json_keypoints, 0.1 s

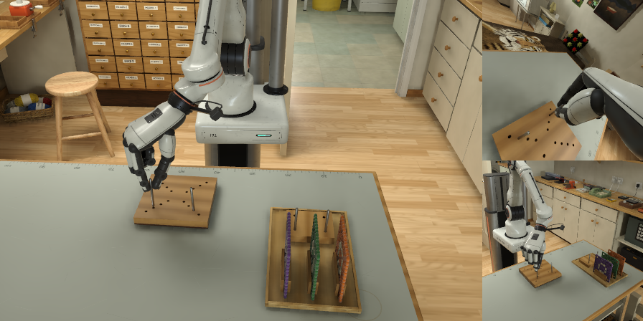R 567 -179 97, 9 -8 -99, 45 -89 11, 0, tips 22 54 177, 23 76 179, 9 64 89, -14 61 79, -32 59 72. Base. Camera 1461 37 772, -83 0 -56, 0 100 1
{"arm": {"points": [555.5, -170.1, 216.0, 562.4, -170.5, 95.8, 571.3, -188.2, 98.1], "thumb": [21.7, 54.1, 176.6], "index": [23.1, 76.2, 178.9], "middle": [8.9, 63.9, 88.9], "ring": [-14.3, 60.8, 79.5], "little": [-31.5, 59.3, 72.3]}, "base": [0.0, 0.0, 0.000]}

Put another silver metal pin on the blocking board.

{"arm": {"points": [554.7, -169.5, 214.4, 561.6, -170.0, 94.2, 570.6, -187.7, 96.5], "thumb": [23.9, 63.0, 174.2], "index": [24.2, 67.1, 176.0], "middle": [8.9, 63.9, 88.8], "ring": [-14.4, 61.0, 78.9], "little": [-30.9, 58.8, 72.4]}, "base": [-0.1, -0.1, 0.000]}
